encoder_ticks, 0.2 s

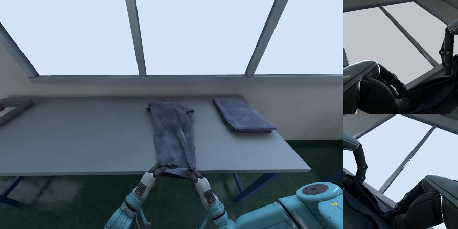R joints 50 37 -122 105 -83 -86 128, 384 -79 22, 80 41 -43, 40 16 90, 0, tips 14 40 125, 21 51 126, 5 51 126. L joints -15 12 -23 104 -20 22 25, 395 45 24, 72 -51 -47, -42 21 -88, 0, tips 18 -45 122, 23 -58 125, 4 -52 123. Torso joints 291. Base. Head 0 40. Camera 159 0 556, 77 0 -64, 0 -100 0
2615,2469,662,3239,1104,1069,3500,0,14,40,125,21,51,126,5,51,126,1873,2181,1791,3236,1825,2297,2327,0,18,-45,122,23,-58,125,4,-52,123,291,0,0,2048,2048,2503

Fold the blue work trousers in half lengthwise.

2628,2466,650,3247,1116,1062,3494,0,18,64,115,19,36,119,5,44,122,1876,2185,1791,3246,1826,2286,2331,0,18,-57,116,20,-45,120,4,-50,122,291,0,0,2048,2048,2503
